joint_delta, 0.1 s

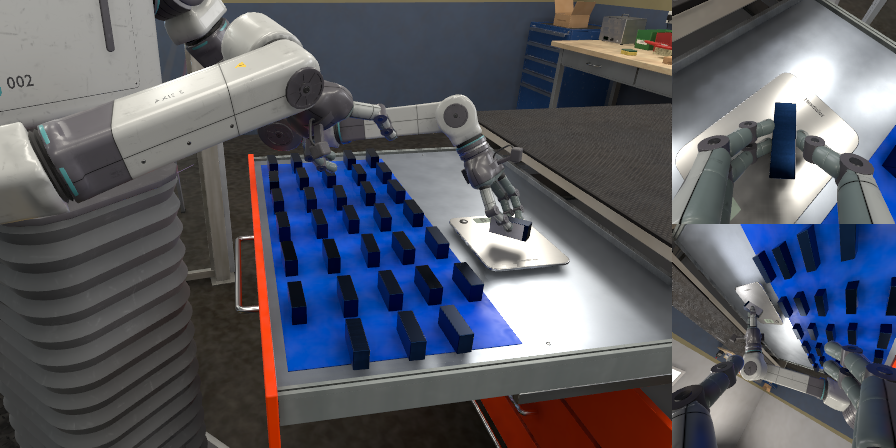R joints 62 12 -66 88 -106 57 32, 477 240 270, 11 75 -66, -82 -31 -48, 88, tips 0 -53 145, 12 52 147, -12 52 147. L joints 18 30 17 75 -144 67 -115, 643 550 66, 58 0 -81, 0 -100 0, 18, tips 0 18 144, 12 -17 146, -12 -17 146. Torso joints 414. Camera 879 -396 514, -51 73 -45, 82 57 1

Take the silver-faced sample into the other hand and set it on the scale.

R500501501500501500498501t500500500i500500500m500500500 L503502499497501501500485t500475488i500520492m500520492
